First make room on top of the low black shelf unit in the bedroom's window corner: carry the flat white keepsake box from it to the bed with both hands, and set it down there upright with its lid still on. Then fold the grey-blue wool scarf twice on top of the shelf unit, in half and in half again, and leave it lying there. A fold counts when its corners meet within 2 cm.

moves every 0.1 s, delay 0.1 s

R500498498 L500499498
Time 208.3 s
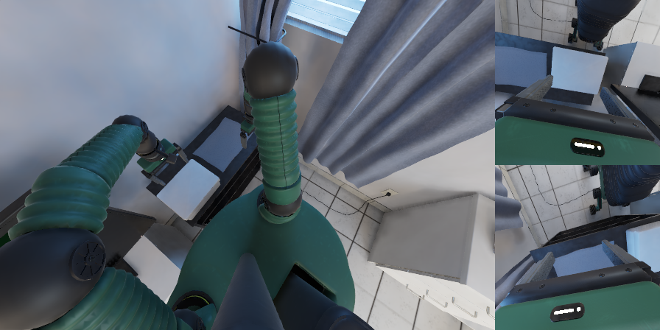C565 R506677368500600500437500422110e509549316 L428651314500600500437500422110e445552244 E448566

E506499
E521497
E543493
E568489
E593485
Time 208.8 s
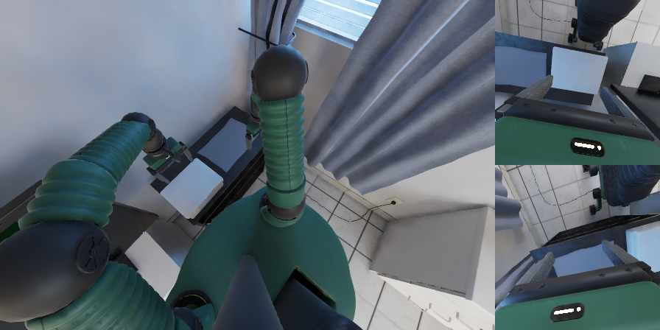C564 R516677366500600500431500428110e515549315 L434652319500600500431500428110e446552248 E453565

E616481
E636477
E652475
E664473
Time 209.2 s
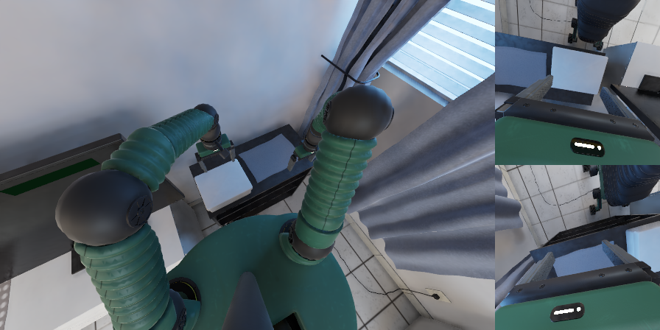C559 R582678336500600500403500475110e554550293 L487653339500600500403500475110e460553272 E485560

E672472
L499498499 E675471
E673472
E666473
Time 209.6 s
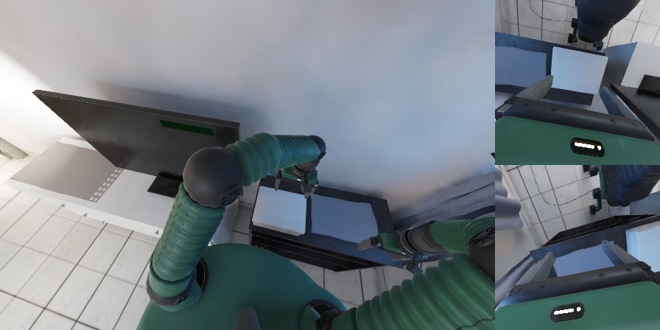C552 R628680249500600500412500548110e578552237 L562655316500600500412500548110e496555287 E528552

E655475
E639477
E620480
E598484
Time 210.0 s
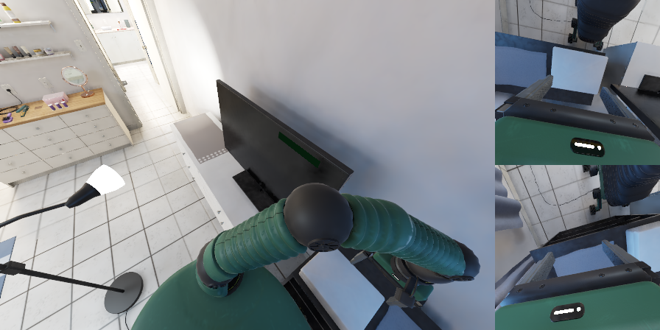C546 R614682171500600500456500590110e566554189 L598657264500600500456500590110e527557277 E563547

E573488
E546492
hold
hold
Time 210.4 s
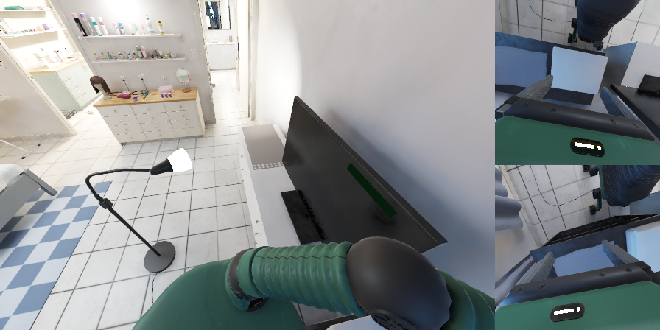C542 R583683131500600500492500600110e545555166 L602658224500600500492500600110e542558263 E585543

hold
hold
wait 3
E492501
E473504
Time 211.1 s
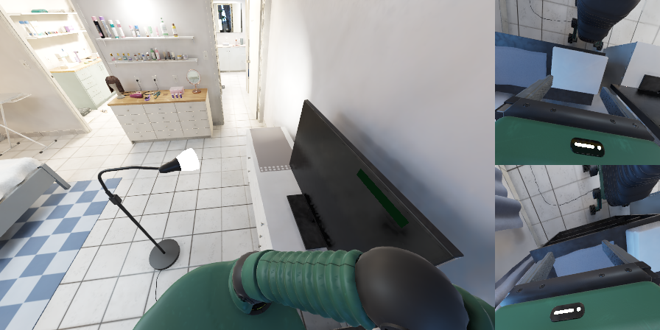C542 R581683130500600500494500600110e544555165 L602658222500600500494500600110e542558262 E586543

E444508
E413512
E385515
E364518
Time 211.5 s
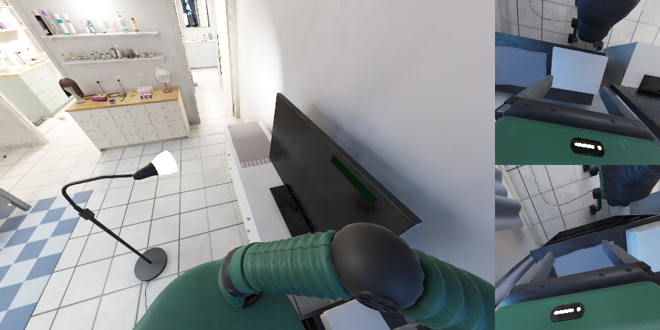C544 R600683149500600500474500597110e556555176 L602657243500600500474500597110e535558270 E574545

E350520
E344521
E348520
E360518
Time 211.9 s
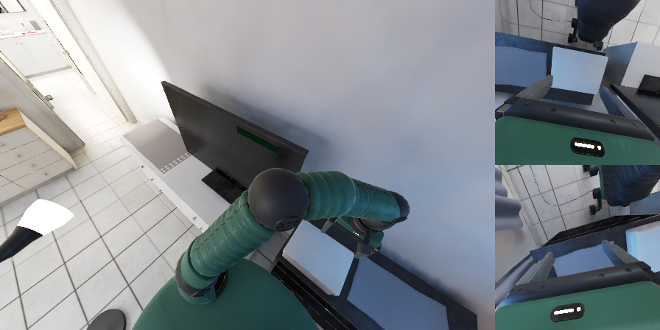C549 R629681225500600500422500563110e578553222 L575656303500600500422500563110e505556286 E538549

E381516
E408512
E441508
hold
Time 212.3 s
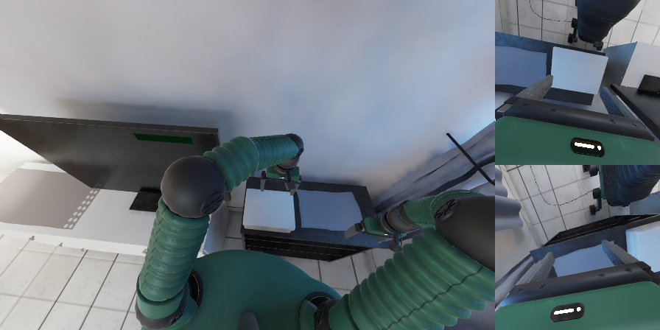C553 R613680297500600500401500512110e571552267 L526654334500600500401500512110e476555282 E506554

hold
hold
hold
hold
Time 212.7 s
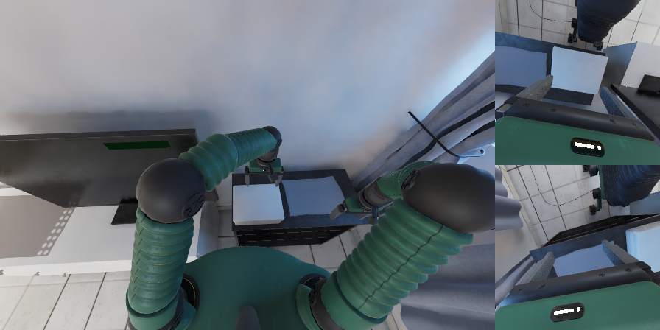C554 R605680309500600500400500501110e567552274 L515654337500600500400500501110e471555280 E500554

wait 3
Le494501506
Le490502509
Le490503508
hold
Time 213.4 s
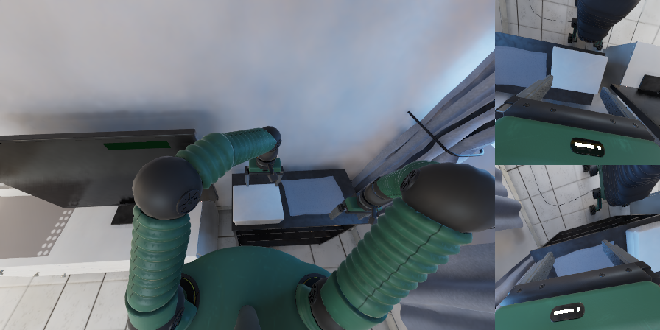C554 R605680309500600500400500501110e567552274 L515654337500600500400500501110e467555282 E500554

hold
hold
hold
B495496501
B484487504
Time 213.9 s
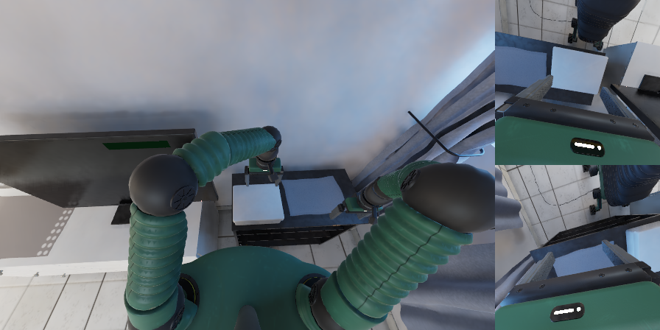C554 R605679309500600500400500501110e567552274 L515654337500600500400500501110e467555282 E500554

B472478507
B464471509
B460468511
B460468511
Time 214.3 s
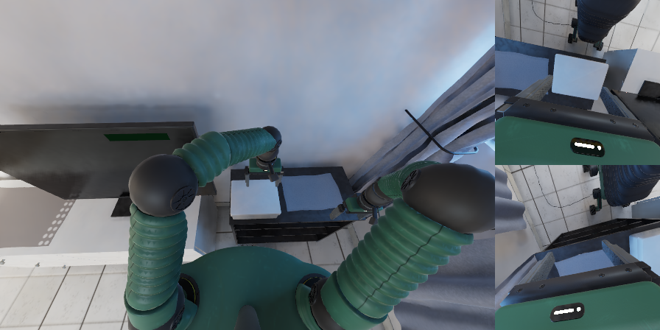C554 R607679308500600500400500501110e572552271 L516654336500600500400500501110e472555279 E500554

B465472509
B474480506
B486490503
R493497503
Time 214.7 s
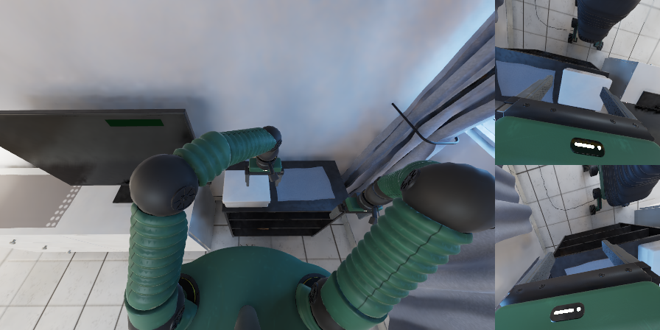C554 R604680310499600500400499501110e564552276 L514654338499600500400499501110e464555284 E500554

hold
hold
hold
hold
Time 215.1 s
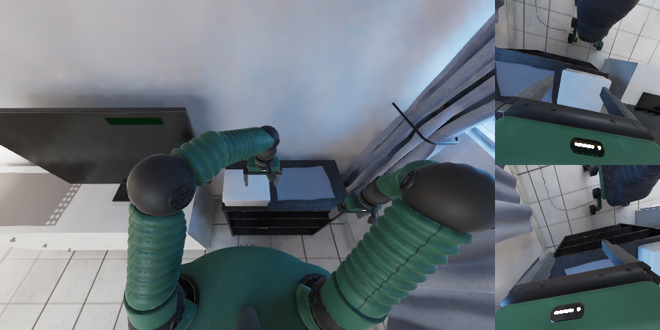C554 R605679309500600500400500501110e568551273 L514654337500600500400500501110e468555282 E500554

hold
hold
hold
hold
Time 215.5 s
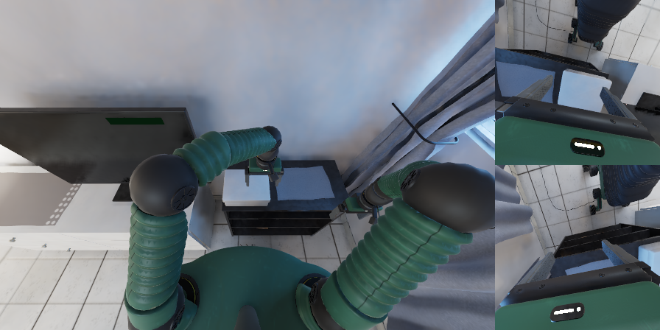C554 R606680309500600500400500501110e567552275 L515654337500600500400500501110e467555283 E500554

hold
R498498498 L498499498
R499502498e501505501 L499502498e501505501
R500508499e501511501 L500508499e501511501
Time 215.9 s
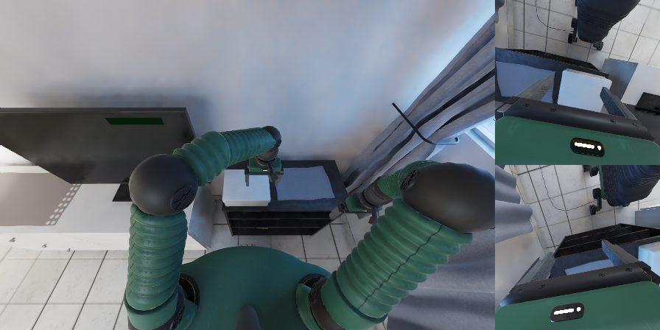C554 R606679309500600500400500501110e567552274 L515654337500600500400500501110e467555282 E500554

R500515500e501517501 L500515499e501518501
R499520500e501521502 L499520499e501521502
R499524499e502524504 L498525499e501523503
R499523499e502523503 L498524499e501523503
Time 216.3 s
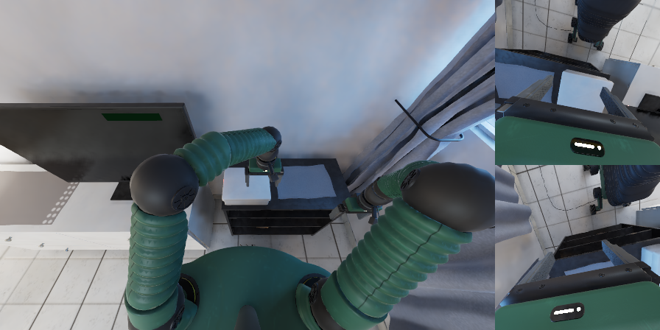C554 R606680309500600500400500501110e568552275 L515655337500600500400500501110e467555282 E500554

R499520499e501522501 L499521499e501522501
R499519499e500521501 L499519499e501522501
R499519498e500521501 L499519498e501522501
R499519498e501521501 L499519498e500522501
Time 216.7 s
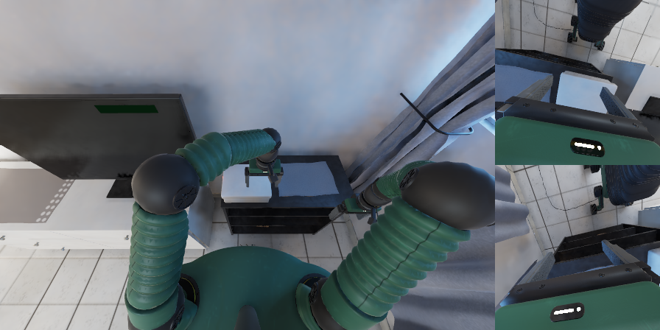C554 R606681309500600500400500501110e568552275 L515656337500600500400500501110e468556283 E500554

R499519499e501521501 L499519499e501522501
R499519499e501521501 L499519499e501522501
R499518499e500521501 L499518499e500521501
R499518499e500521501 L499519499e500521501
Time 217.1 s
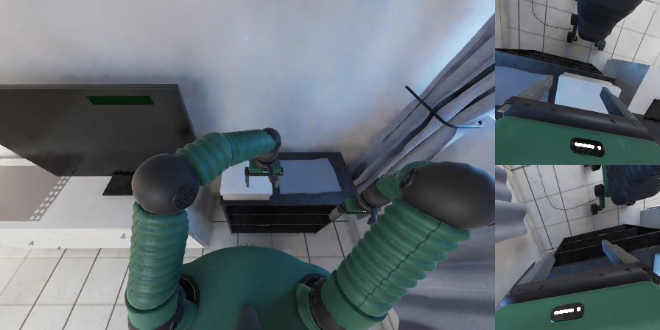C554 R606681309500600500400500501110e568553275 L515656337500600500400500501110e468556283 E500554

R499518499e500521501 L499518499e501521501
R499518499e501521500 L499518499e501521501
R499518499e501521500 L499518499e500521500
R499515499e499520499 L499515499e500521500
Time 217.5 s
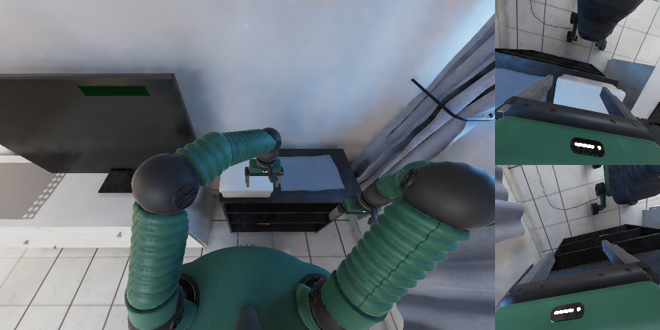C554 R606681309500600500400500501110e568554275 L515656337500600500400500501110e468557283 E500554

R499509500e498515498 L499509499e500517499
L499503499
R499499499
hold
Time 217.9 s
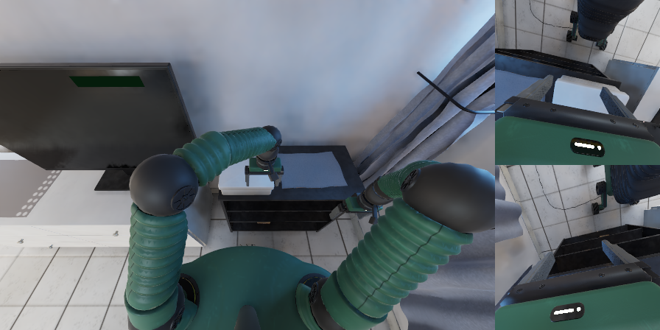C554 R606679309500600500400500501110e567552274 L515654337500600500400500501110e467555282 E500554

hold
hold
R493497503500503503500 L493500501500497497500
R486494508500507506494 L486500502500493494494
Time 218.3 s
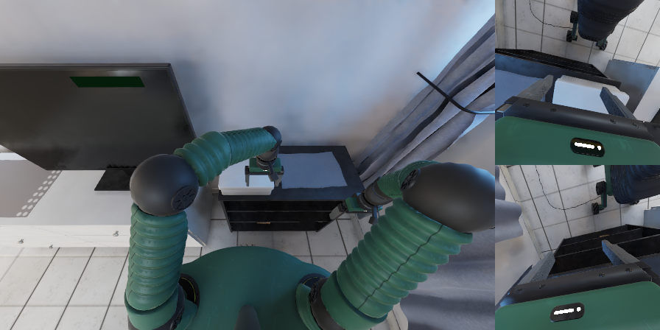C554 R605680309499600500400499502110e568552275 L515654337500600500400500501110e466555282 E500554

R480492513499510509500 L479500504499490491500
R475491516499512511496 L475501506499488489491
R473491518498513512500 L474501507498487488500
R473491518497514512496 L473501507497486487496
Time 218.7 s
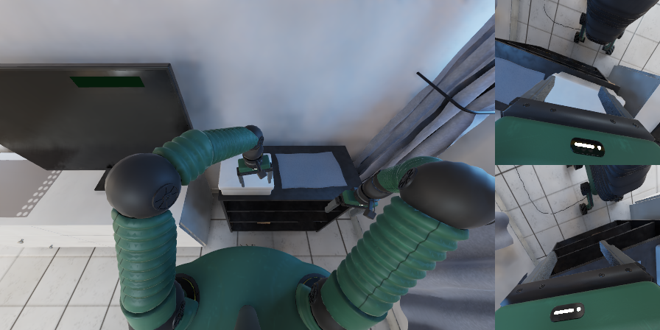C554 R598677314487599500402488515101e568553276 L508655339512599500401512488101e460552281 E500554

R474490518497514513500 L473501507497486487500
R473490518497513513496 L473501507496487488496
R473490518496513513500 L473500507495487488500
R474490518495513513497 L473500507495487487496
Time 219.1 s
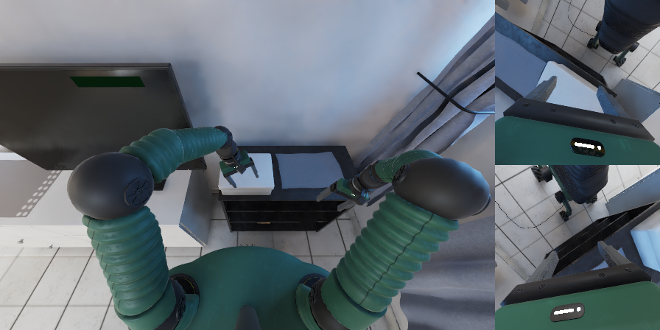C554 R587674323469595499411472536093e570555280 L497656343530595499410528467093e451551280 E500554

R474490518495513513500 L473501506494487487500
R473489518494513513496 L473501506494488487496
R473489518494512513500 L473500507493488487500
R474489518493512512496 L473500507492488488497
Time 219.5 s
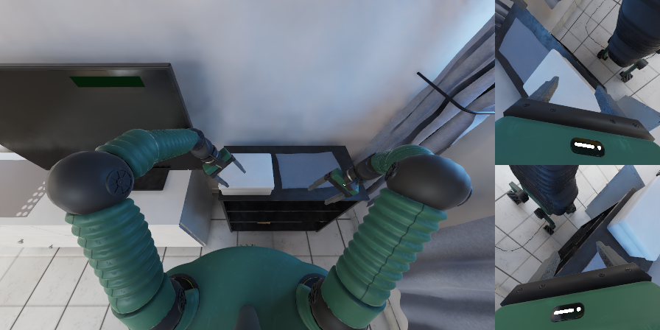C554 R576670331452588499426460555086e571559284 L486656346548588499425540448085e441553283 E500554

R474489518492511512500 L473500507492489488500
R473489518492511513496 L473500507492489487496
R473489518492511513500 L473500506491489487500
R474489518491511513497 L473499506490490488496
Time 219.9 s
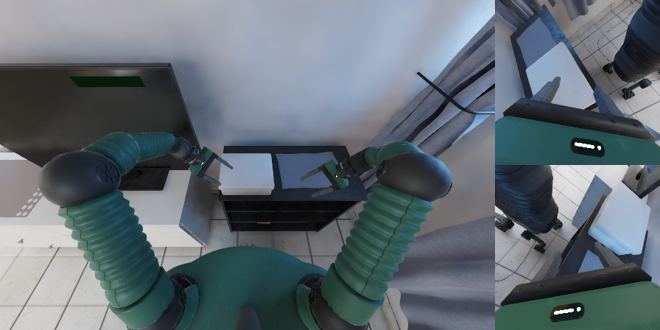C554 R564665340435576499448456573078e573565291 L473657350565576498446545429078e428560288 E500554

R475489518491510513500 L473499507490491488500
R476489518490509513497 L474501507490491487497
R477492517490509512500 L476503506489491487500
R478497515489509512500 L478505506488491488500
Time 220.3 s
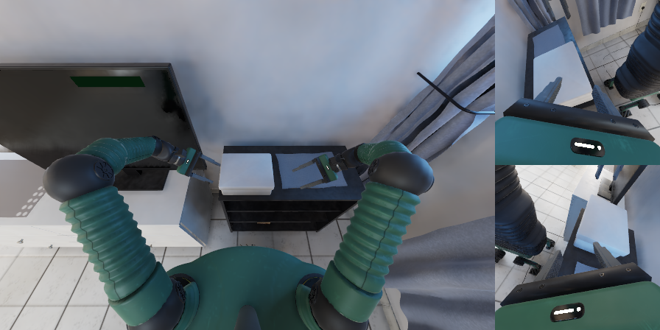C554 R555661348423564499465459584072e575570295 L463657353577564497462542418071e421567292 E500554

R482502512489508513500 L483509505488492488500
R485507510489508513497 L487514504488493487497
R488513509488507513500 L492518504488493487500
R490519507488506513500 L495522503488494488500
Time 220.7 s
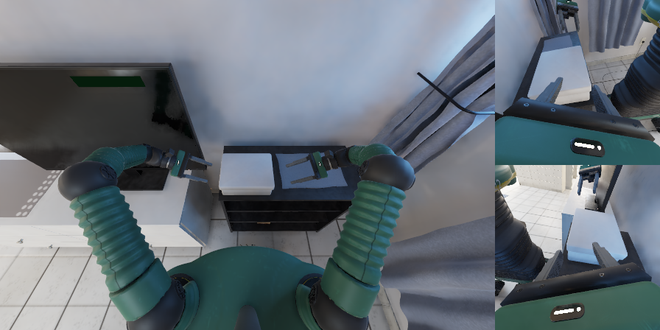C554 R546663354411546499484471594069e579583302 L455663356589546497481529406068e410585299 E500554

R493525504488506512500 L499526502488494488500
R495528502487506512500 L502529502487495488500
R497529502487505512500 L503529502487496488500
R497528501488504511500 L504528501488496489500
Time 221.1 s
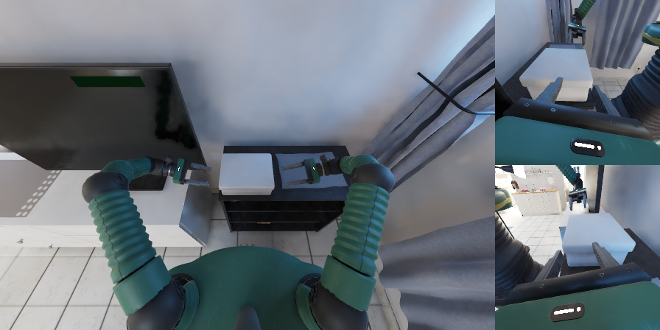C554 R544673356405531499494486599069e583597306 L454673357595531496492514401068e407599303 E500554

R497521501491503509500 L503522500491497491500
R499514500494502506500 L502514500494498494500
R500506499
L501500499
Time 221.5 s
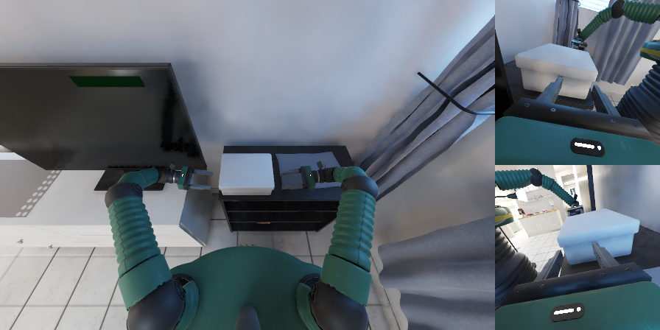C554 R543683357402518499499500600069e585614308 L455683358598518496496501400068e406617305 E500554

hold
hold
L500499499
hold
